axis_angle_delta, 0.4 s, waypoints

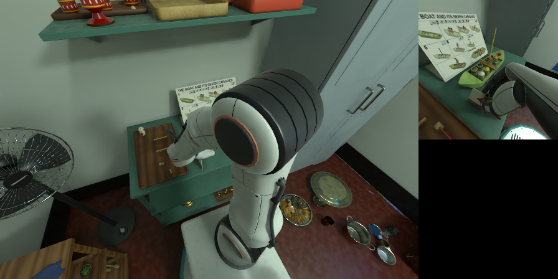R 513 15 110, 41 11 -91, 27 -96 0, 15, tips 22 49 177, 34 84 179, 9 86 178, -14 57 94, -30 55 85. Base. Camera 13 130 788, 61 -23 -76, -35 -94 0

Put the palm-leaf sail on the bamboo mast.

position: 0.0 0.0 0.1; rotation: -0.41 0.91 -0.09 0.5; gripper: 0.0; thumb: 0.0 0.5 -0.1; index: -0.1 -0.6 -0.1; middle: 0.0 -0.4 -0.1; ring: 0.0 0.0 0.0; little: 0.0 0.0 0.0
base: 0.0 0.0 0.0
